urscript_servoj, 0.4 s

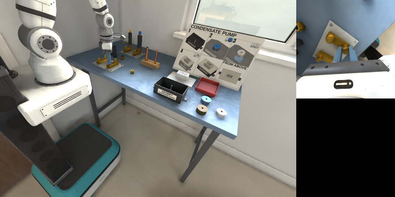R joints 6 14 145 0 20 -138, 358 -33 848, 0 0 -100, -75 -67 0, 22. Torso joints 455. Camera -177 -624 1222, 67 36 -64, 54 -84 9
servoj([0.1096, 0.2437, 2.5377, -0.0008, 0.3573, -2.4086])
rq_move(205)
set_torso([0.455])

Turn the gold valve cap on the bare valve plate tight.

servoj([0.1082, 0.2482, 2.5371, -0.0049, 0.3543, -1.9789])
rq_move(214)
